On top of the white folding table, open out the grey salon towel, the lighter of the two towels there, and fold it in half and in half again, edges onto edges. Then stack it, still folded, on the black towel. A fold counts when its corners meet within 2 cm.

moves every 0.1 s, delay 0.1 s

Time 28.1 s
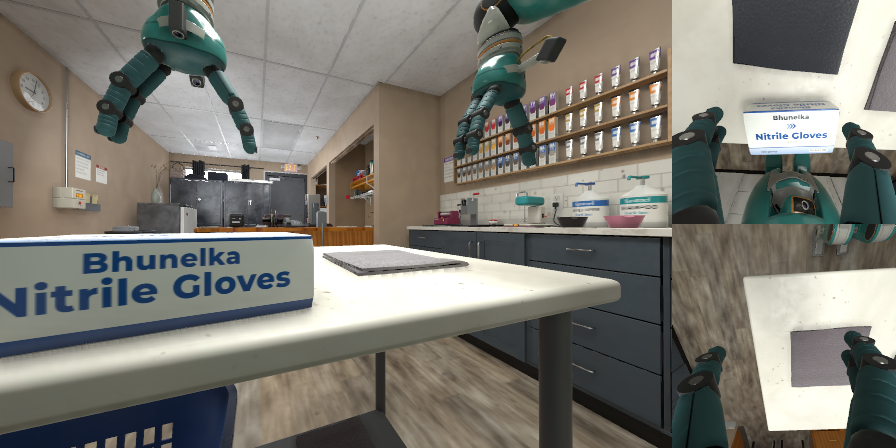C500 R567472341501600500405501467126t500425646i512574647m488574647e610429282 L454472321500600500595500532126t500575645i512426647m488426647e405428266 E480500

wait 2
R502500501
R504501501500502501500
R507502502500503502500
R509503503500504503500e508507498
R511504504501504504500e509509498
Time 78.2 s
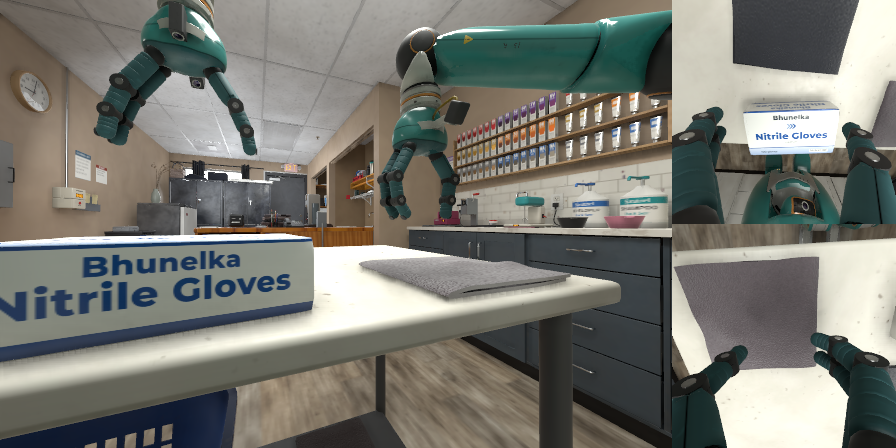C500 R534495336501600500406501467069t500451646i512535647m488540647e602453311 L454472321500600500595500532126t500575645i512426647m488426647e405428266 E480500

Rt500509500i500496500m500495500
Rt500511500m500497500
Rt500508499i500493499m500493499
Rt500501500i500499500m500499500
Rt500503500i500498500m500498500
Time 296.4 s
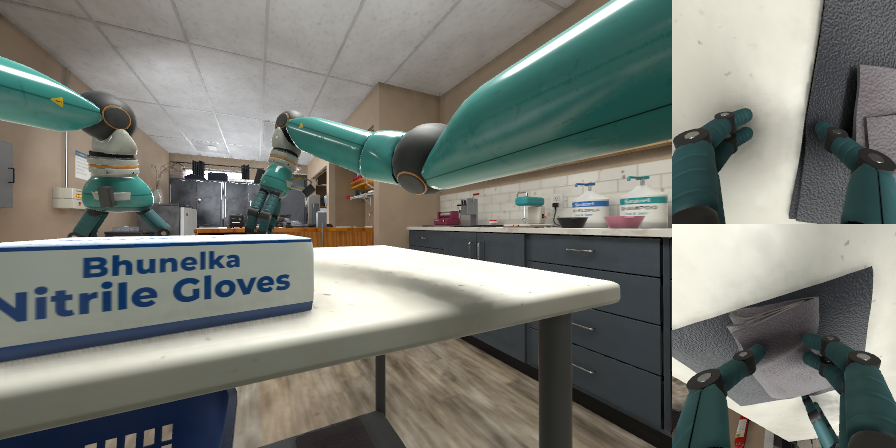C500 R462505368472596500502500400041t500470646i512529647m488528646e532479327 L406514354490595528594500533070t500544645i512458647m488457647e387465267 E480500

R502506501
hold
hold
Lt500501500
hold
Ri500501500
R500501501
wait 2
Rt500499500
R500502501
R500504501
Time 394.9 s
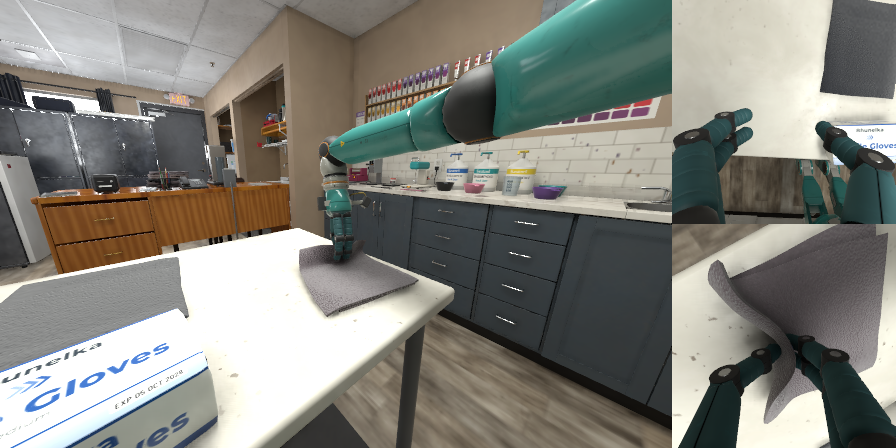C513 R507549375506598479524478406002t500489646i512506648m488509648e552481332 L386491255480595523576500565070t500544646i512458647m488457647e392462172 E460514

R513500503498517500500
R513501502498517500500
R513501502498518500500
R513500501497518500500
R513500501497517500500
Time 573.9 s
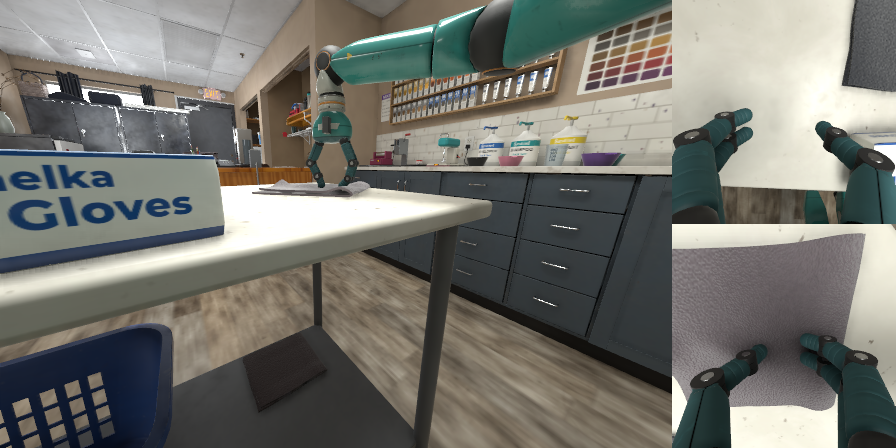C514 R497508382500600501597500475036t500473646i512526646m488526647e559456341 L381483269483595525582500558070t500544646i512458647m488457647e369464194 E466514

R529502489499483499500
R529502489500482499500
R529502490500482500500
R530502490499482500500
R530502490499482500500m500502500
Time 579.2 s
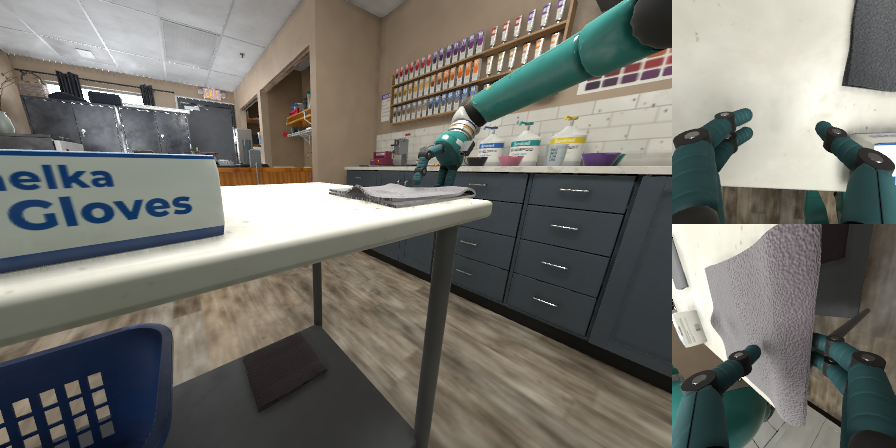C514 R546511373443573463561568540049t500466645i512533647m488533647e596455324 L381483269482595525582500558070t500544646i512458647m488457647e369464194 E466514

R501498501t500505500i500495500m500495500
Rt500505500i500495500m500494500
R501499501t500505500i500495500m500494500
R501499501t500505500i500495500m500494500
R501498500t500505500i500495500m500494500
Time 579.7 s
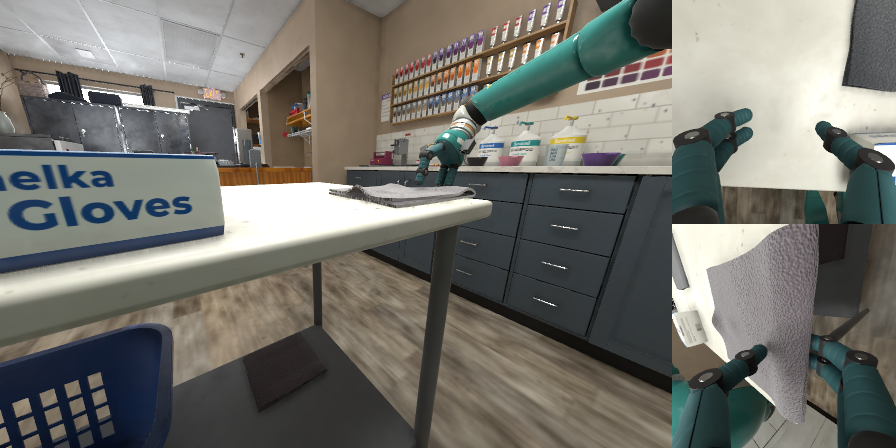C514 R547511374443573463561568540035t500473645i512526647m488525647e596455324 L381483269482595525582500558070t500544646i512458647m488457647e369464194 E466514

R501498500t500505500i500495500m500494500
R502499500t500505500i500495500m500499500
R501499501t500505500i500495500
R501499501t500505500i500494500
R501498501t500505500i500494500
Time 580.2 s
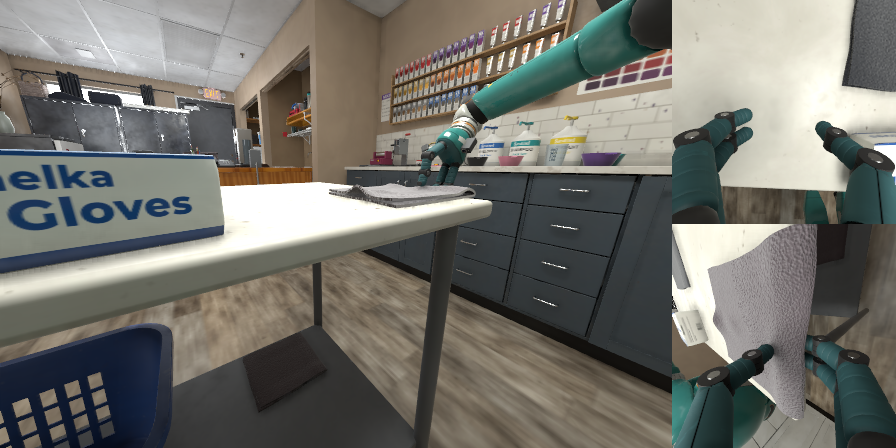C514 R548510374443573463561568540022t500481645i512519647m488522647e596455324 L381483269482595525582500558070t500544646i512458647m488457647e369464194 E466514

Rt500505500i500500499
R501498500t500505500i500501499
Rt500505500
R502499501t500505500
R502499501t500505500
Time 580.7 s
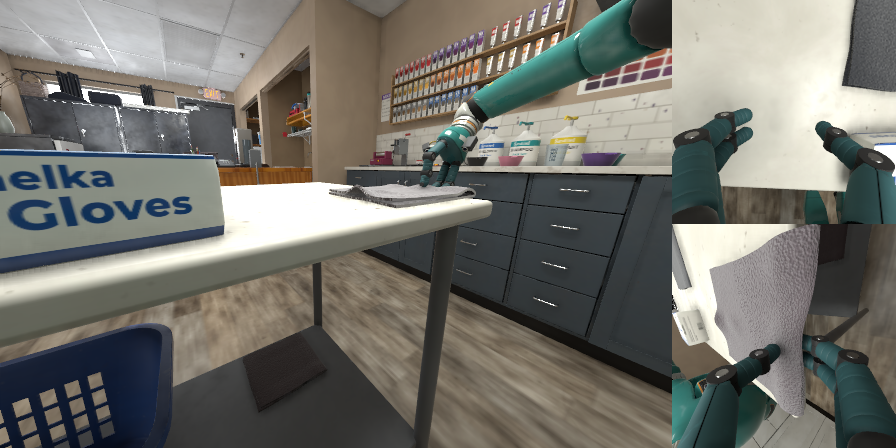C514 R548509374443573463561568540015t500488645i512518646m488522647e596455324 L381483269482595525582500558070t500544646i512458647m488457647e369464194 E466514

R501499501t500505500
R501499501t500505500
Rt500505500
Rt500505499
R500500500t500503499i500498500m500497499
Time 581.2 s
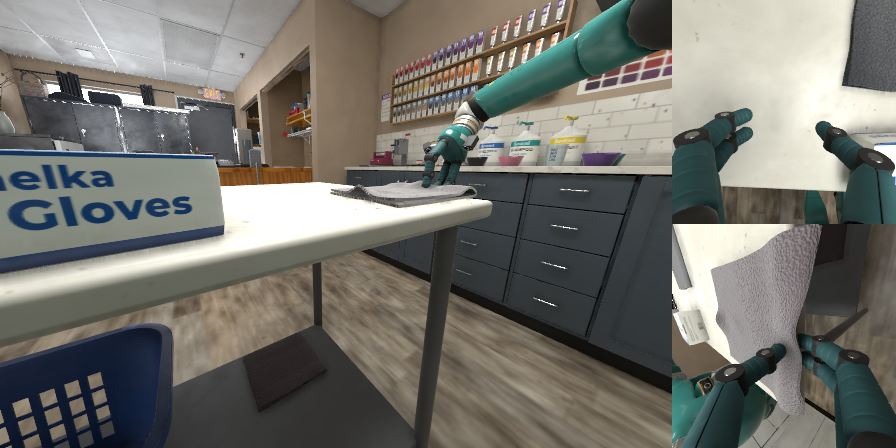C514 R549509375443573463561568540009t500494646i512519646m488522647e596455324 L381483269482595525582500558070t500544646i512458647m488457647e369464194 E466514

Rt500506497i500494499m500493498
Rt500509495i500491497m500490497
Rt500510494i500491497m500491497
Rt500510495
hold
R499495499501500499500
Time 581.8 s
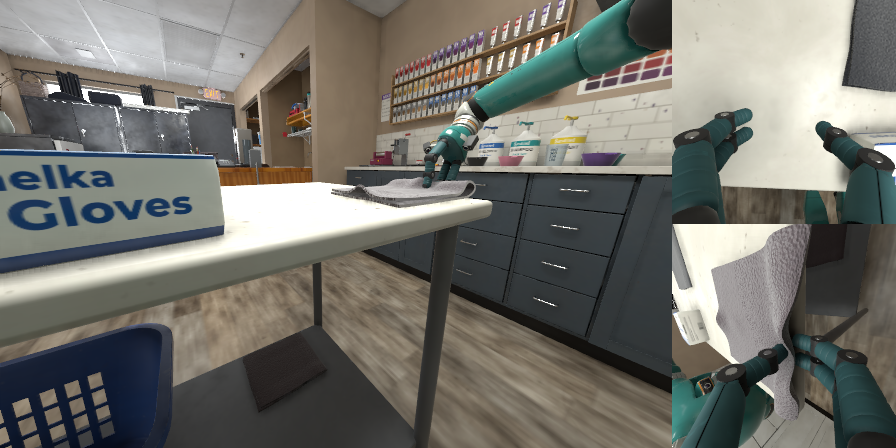C514 R549508375443573463561568540003t500497645i512517646m488517645e596455324 L381483269482595525582500558070t500544646i512458647m488457647e369464194 E466514

R497488498503500495500
R494481496505500491500
R490478494507500488500
R488479492509500486500
R487482491510500485500
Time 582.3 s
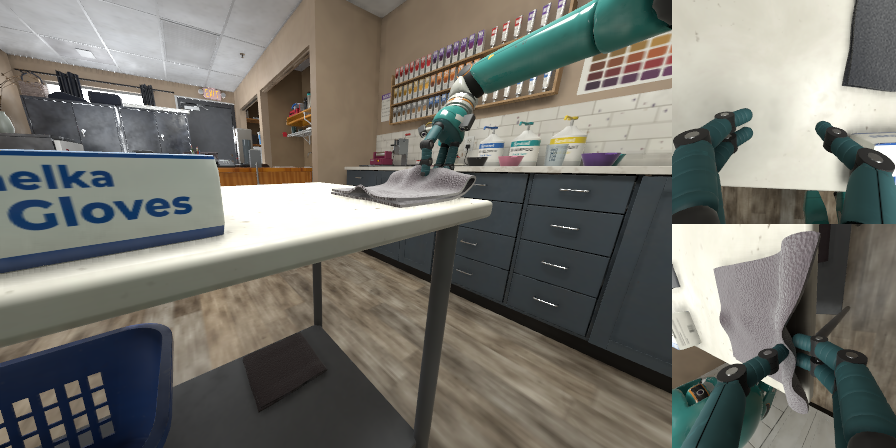C514 R546501373455584470570554546003t500497645i512517646m488517645e598450321 L381483269482595525582500558070t500544646i512458647m488457647e369464194 E466514

R486485491510500485500
R485486491509500485500
R485487491509500486500
R485488491509500486500
R484490490509500485500
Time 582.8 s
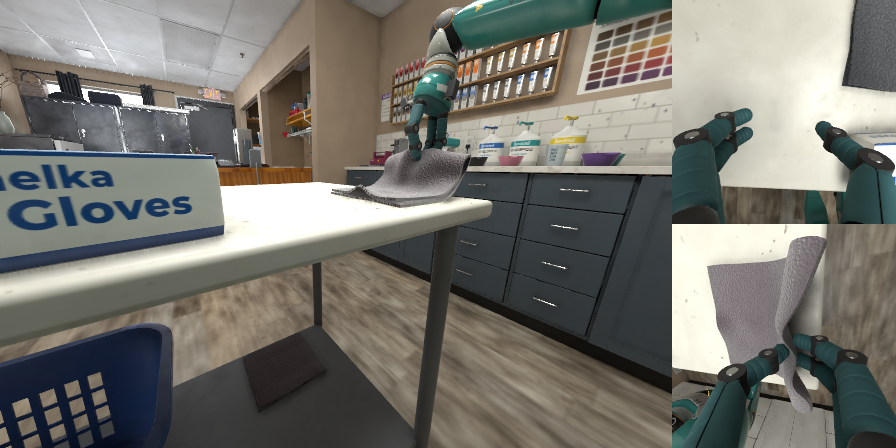C514 R539493368480597487581524553003t500497644i512518646m488518646e599447320 L381483269482595525582500558070t500544646i512458647m488457647e369464194 E466514

R483492490509500485500e488499510
R484494490509500485500t500508496m500493498
R484496490509500485500
R483498489509500485500
R482498489509500486500
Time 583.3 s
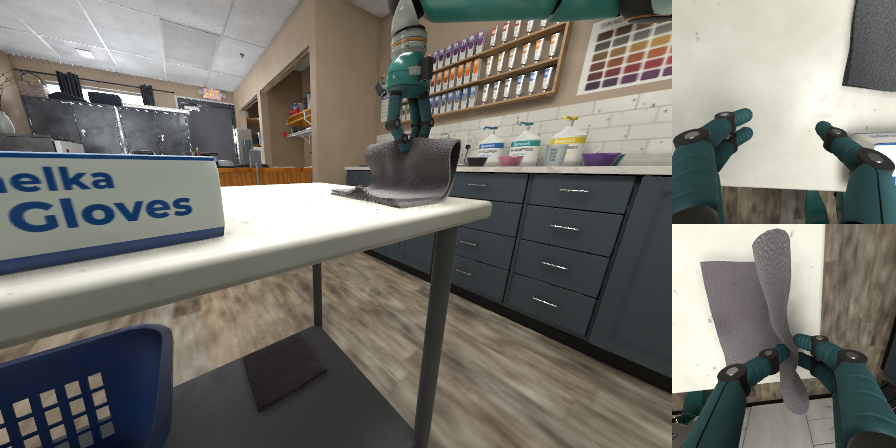C514 R531490363508600505583490554003t500498644i512518647m488518646e591447326 L381483269482595525582500558070t500544646i512458647m488457647e369464194 E466514

R483499489509500486500
R483500489510500485500
R482504489510500485500e468495514
R481509488509500485500e466484510
R483509489508500487500e466482507
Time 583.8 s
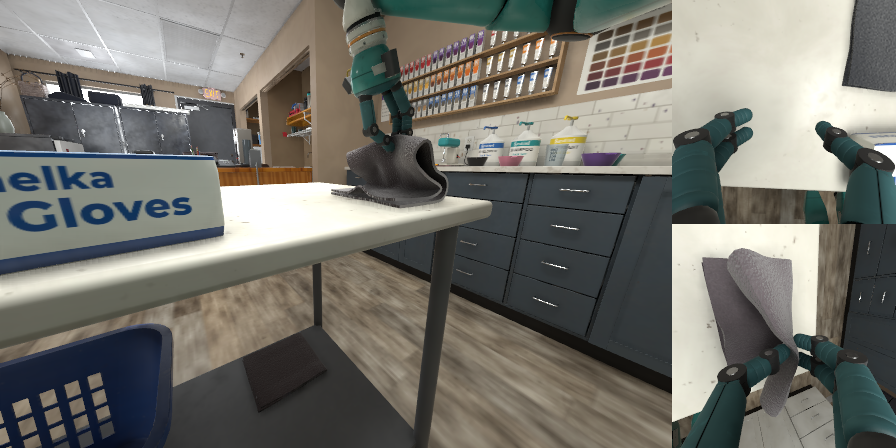C514 R522491357535591523576458550003t500498644i512518647m488518646e577448334 L381483269482595525582500558070t500544646i512458647m488457647e369464194 E466514

R486509491507500489500e471485505
R490508494505500492500e477489503
R492506496504500495500e483493502
R495503497502500497500e489496501
hold
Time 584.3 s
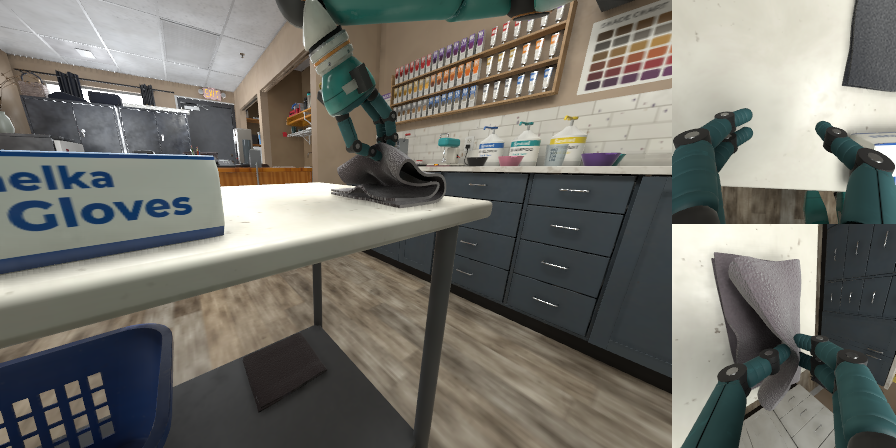C514 R517495354549581532568441544002t500498644i512518647m488518646e562441336 L381483269482595525582500558070t500544646i512458647m488457647e369464194 E466514

hold
R501500500500500500500
hold
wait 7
R497503499501500499500
R495507497502500498500e490497501
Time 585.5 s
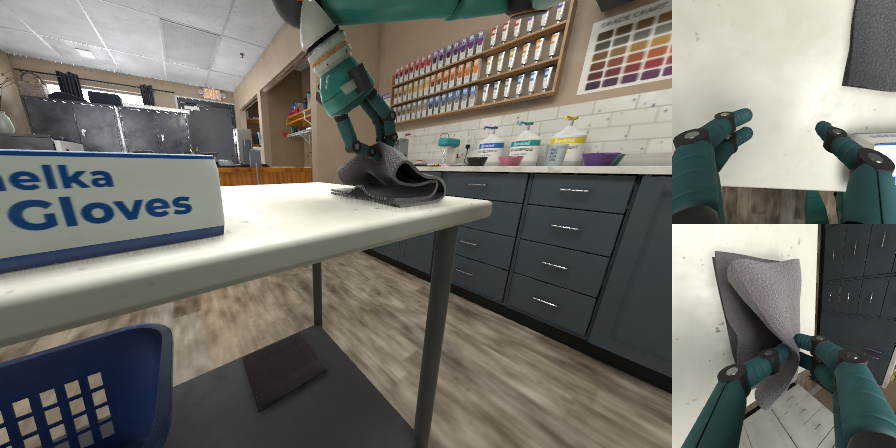C514 R517494353550581532568441544002t500498644i512518647m488518646e561440337 L381483269482595525582500558070t500544646i512458647m488457647e369464194 E466514

R493510495503500496500e485494501
R492510495503500496500e482492500
R492511495502500497500e483494500
R493511495501500498500e485493499
R494510496e487495499
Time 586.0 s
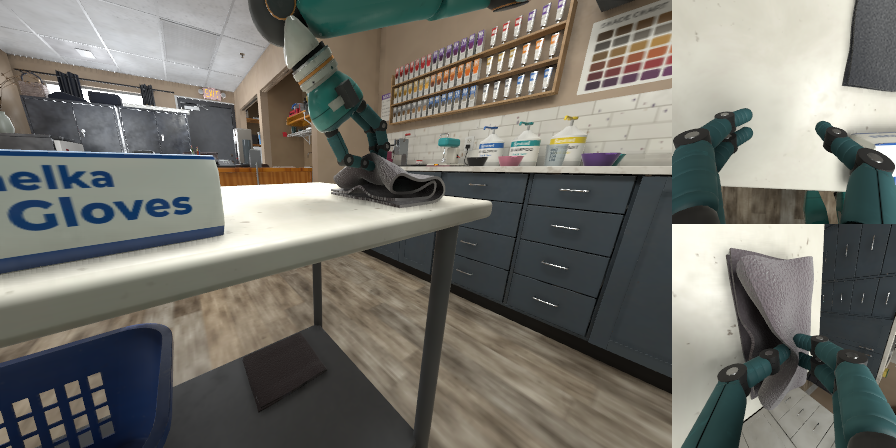C514 R514499352554577535564436541002t500498644i512518647m488518646e553438337 L381483269482595525582500558070t500544646i512458647m488457647e369464194 E466514

R495508498501499499500e490496499
R497506498e493496499
R498504499e495497499
Re497497499
hold
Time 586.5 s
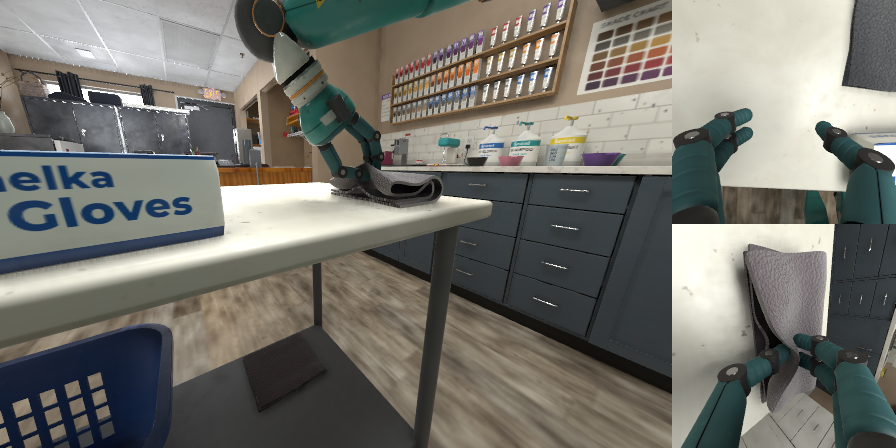C514 R511503350555575537563434541002t500499644i512518647m488518646e548435336 L381483269482595525582500558070t500544646i512458647m488457647e369464194 E466514

hold
hold
Rt500504498i500494498m500495499
R500499500t500489501i500503499m500503500e498496498
Rt500472502i500513500m500512500e497491496
R500498500t500472501i500516500m500516500
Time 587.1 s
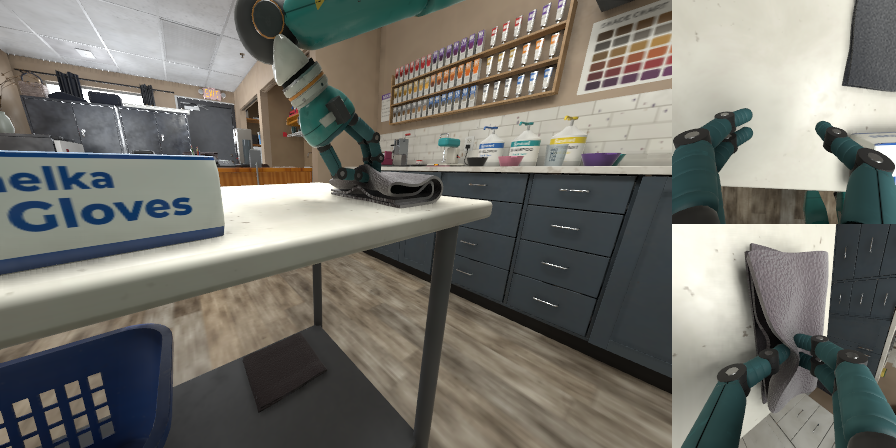C514 R511504350555575536563434541004t500497644i512518646m488518646e548434336 L381483269482595525582500558070t500544646i512458647m488457647e369464194 E466514

R500498500t500476501
R500498500499500501500t500488500
R500499499496501506500
R499500499493501511500
R500501499492500513500
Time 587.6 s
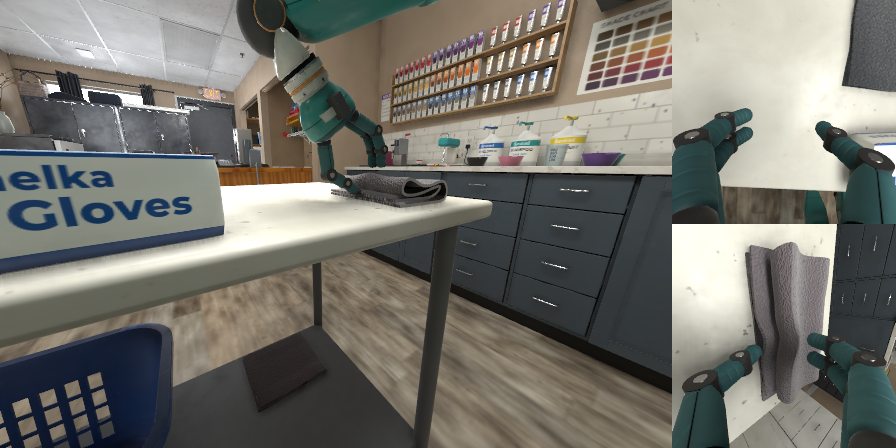C514 R511503350553578534565437542051t500466646i512533646m488534646e550432335 L381483269482595525582500558070t500544646i512458647m488457647e369464194 E466514

R500501500491500513500
R499501500491500512500
R498502499492500512500
R498502499493500512500
R499503499493500512500
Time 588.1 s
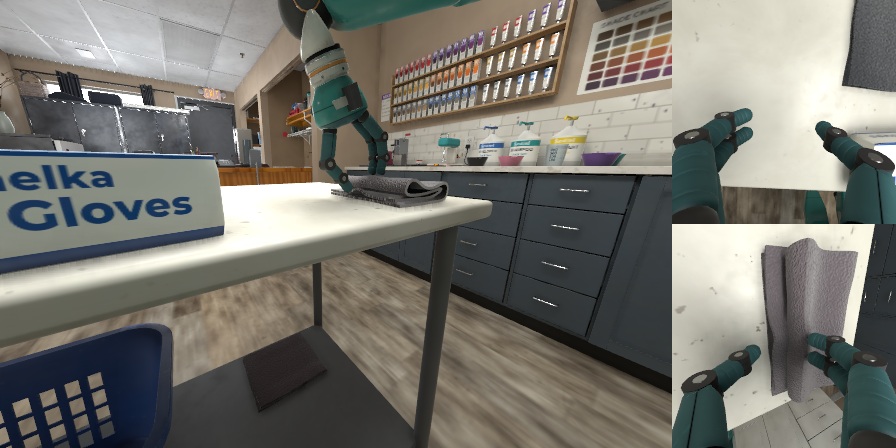C514 R510504349532592520578462550052t500465646i512534646m488534646e563435334 L381483269482595525582500558070t500544646i512458647m488457647e369464194 E466514

R499503499493500511500
R499503499494500510500
R499503500495500508500
R500503500496500506500
R500503500m500499501
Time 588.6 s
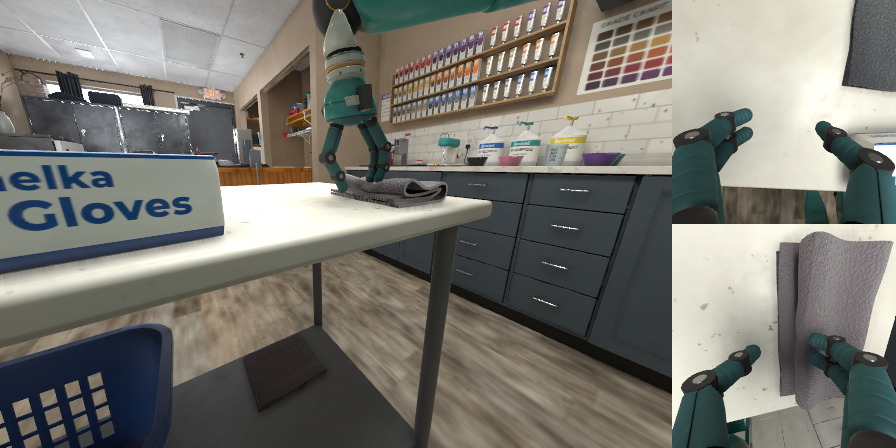C514 R508505348514599509583483553052t500465646i512535646m488535646e573438332 L381483269482595525582500558070t500544646i512458647m488457647e369464194 E466514

R500502500499500501500
R499495499
R500487499i500499501m500497500
R503479501499500501500m500497500
R507473502498500503500
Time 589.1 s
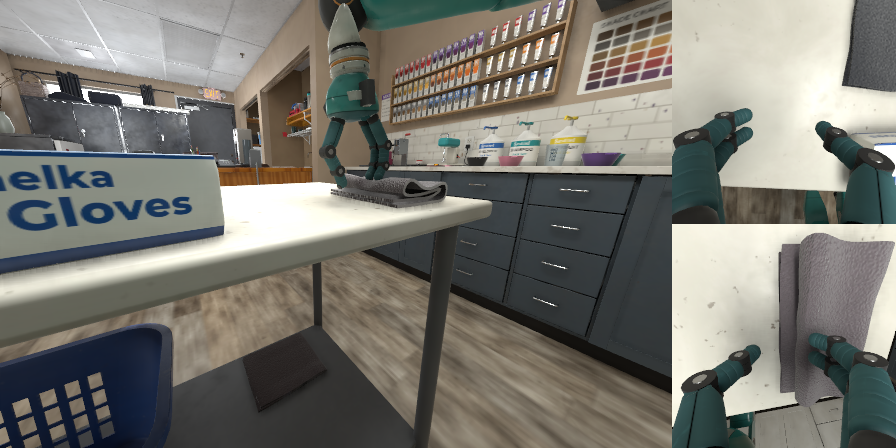C514 R508503348511599507583487554052t500465646i512535646m488535647e575438331 L381483269482595525582500558070t500544646i512458647m488457647e369464194 E466514

R519469504496499505500m500500499
R530469506495498507500
R532474507495498507500m500501500
R527480506496499506500
R520486505497499504500
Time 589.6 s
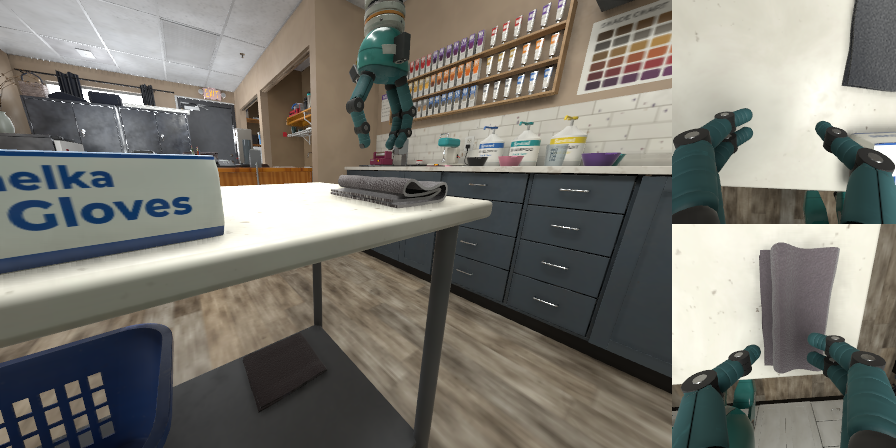C514 R519488350501600500583499556052t500465646i512534647m488534646e587439325 L381483269482595525582500558070t500544646i512458647m488457647e369464194 E466514

R515490503498499502500
R508495502
R502499501499500500500
hold
hold
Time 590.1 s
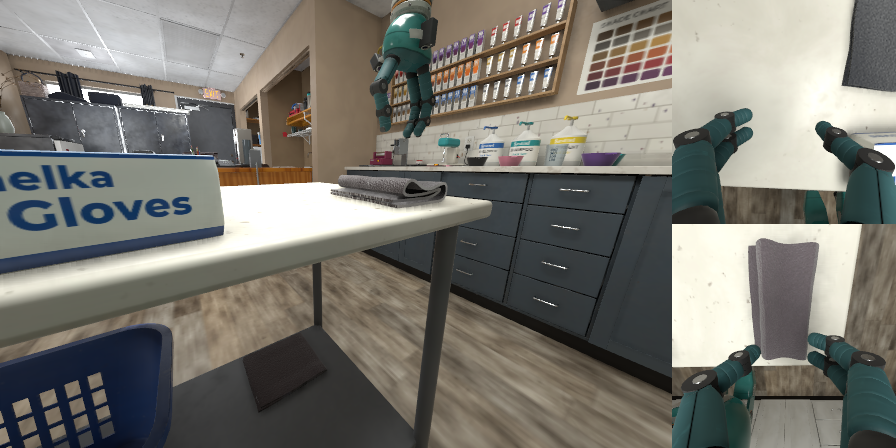C514 R525483352496600497582505557052t500465646i512534647m488534647e593441322 L381483269482595525582500558070t500544646i512458647m488457647e369464194 E466514

R496505500502501497500t500505500i500495500m500495500
R491511500504501495500t500503499i500497499m500498499
R486516499506502492500t500507499i500494499m500495499
R484519499506502491500t500501500i500498500m500499500e479493511
R483520500507502490500t500505500i500496500m500496500e475491512
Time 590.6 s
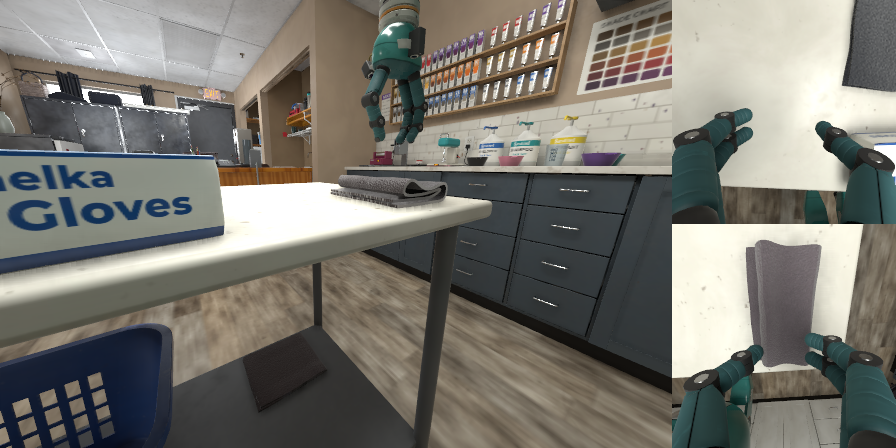C514 R522487352503600502583496555044t500469645i512530646m488531646e589439325 L381483269482595525582500558070t500544646i512458647m488457647e369464194 E466514

R483520500507503490500t500499500i500500501m500499500
R486522499505502492500i500501500m500499500
R491522500504501494500t500498500i500501500
R496519501
R499516501
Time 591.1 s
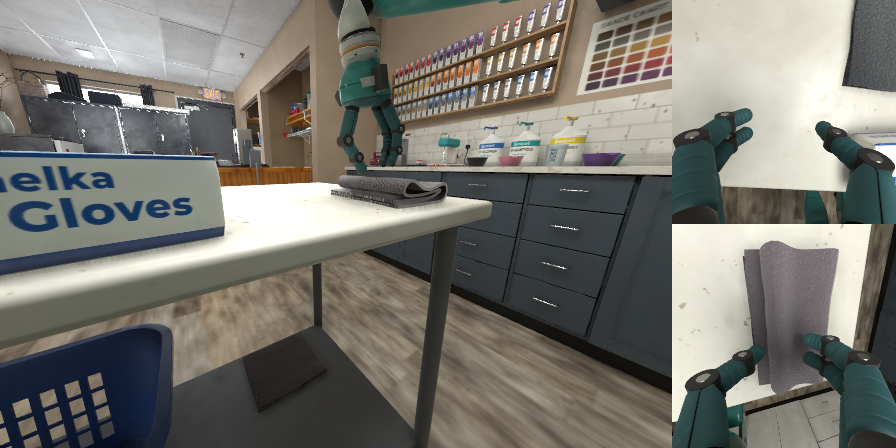C514 R515499352520597512583477551042t500470645i512529647m488529646e576437331 L381483269482595525582500558070t500544646i512458647m488457647e369464194 E466514

R500512500
R500509500
hold
hold
hold
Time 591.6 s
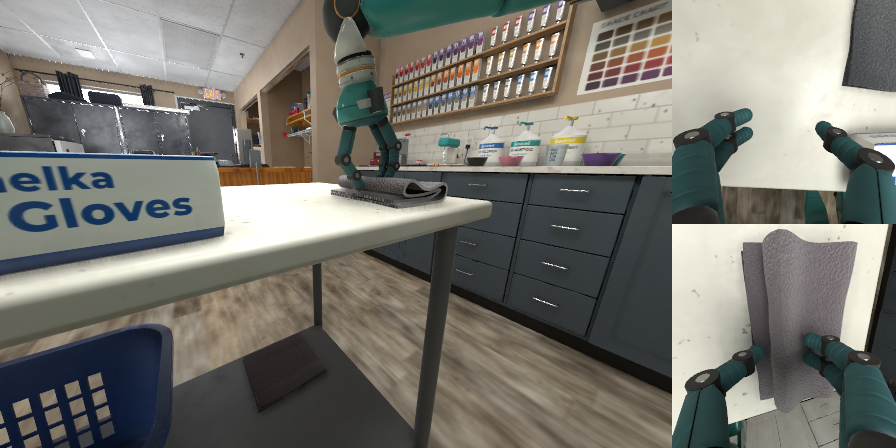C514 R515505352520597512583476551042t500470645i512529647m488529646e575439332 L381483269482595525582500558070t500544646i512458647m488457647e369464194 E466514

R500500500500501500500t500504500i500495500m500496500
hold
Rt500504500i500495500m500496500
Rt500504500i500495500m500496500
R499500499t500504501i500495500m500496501
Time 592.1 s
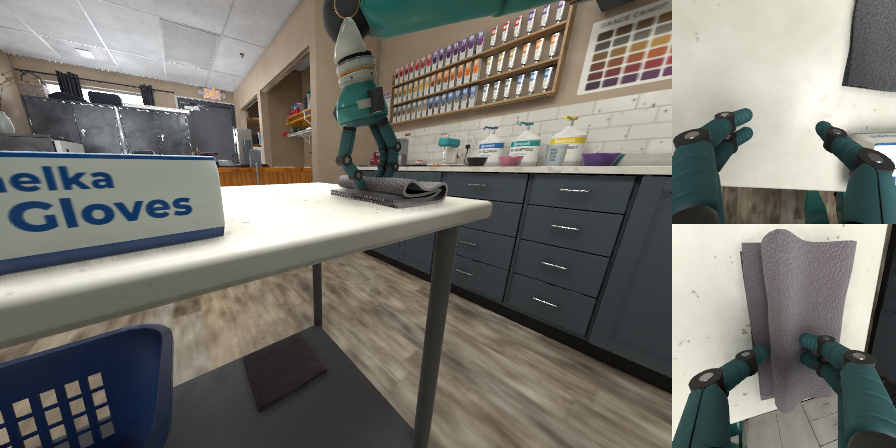C514 R515505352520597512583476550033t500474645i512524647m488525646e575439332 L381483269482595525582500558070t500544646i512458647m488457647e369464194 E466514

R498500499t500504501i500495500m500496501
R498500499t500505500i500495500m500495500
Rt500506500i500495500m500494500
R499500499t500506500i500495500m500494500
R498500499t500505500i500494500m500494500
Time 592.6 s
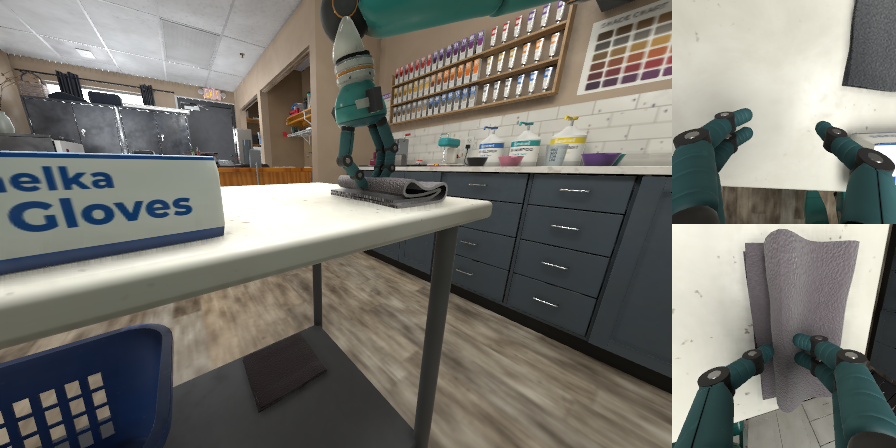C514 R514505352520597512583476550019t500481646i512517647m488518647e575439332 L381483269482595525582500558070t500544646i512458647m488457647e369464194 E466514

R498500499t500506500i500494500m500494500
R498500499t500506500i500494500m500494500
Rt500506500i500494500m500494500
R499499499t500506500i500494500m500493500
R498499499t500506499i500494499m500493499
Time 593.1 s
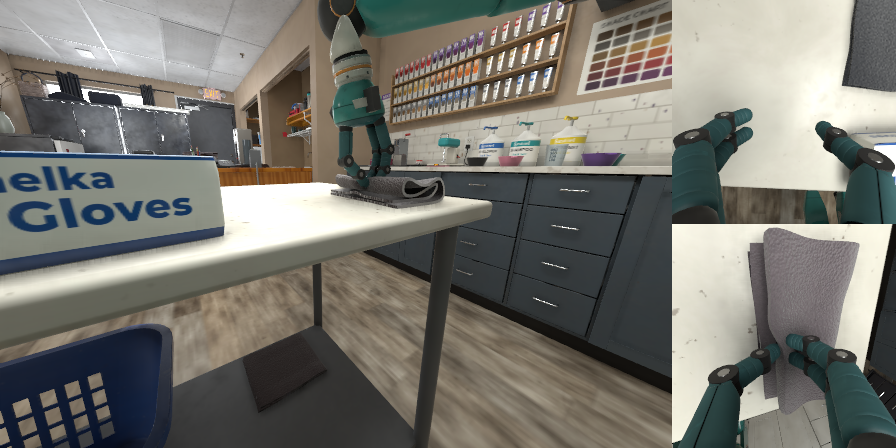C514 R513505351520597512583476550005t500488646i512509647m488511648e574439332 L381483269482595525582500558070t500544646i512458647m488457647e369464194 E466514

R498499499t500507499i500493499m500492499
Rt500503499i500492499m500492499
R499498499i500497499m500491499
R497497498t500508497i500494497m500494497
R495496498t500513495i500492496m500492496
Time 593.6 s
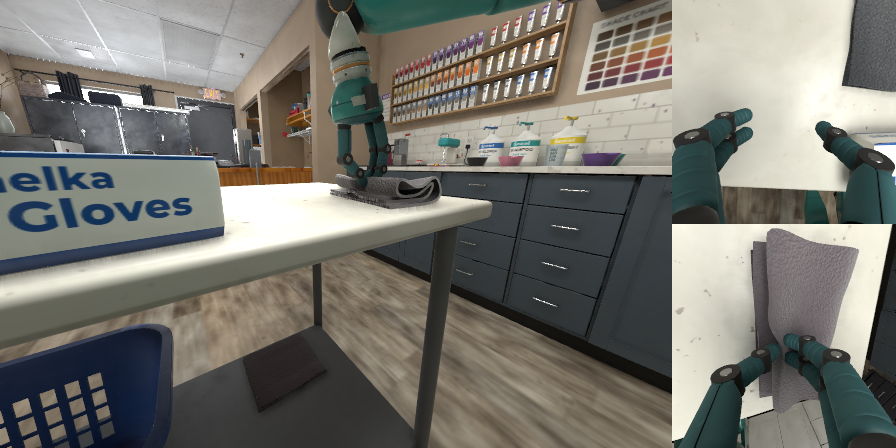C514 R512504350520597512583476550002t500488648i512508648m488506649e573438332 L381483269482595525582500558070t500544646i512458647m488457647e369464194 E466514

R495497498t500515493i500489495m500490494
R495499497t500514494m500490495
R496501497
R497502498
hold
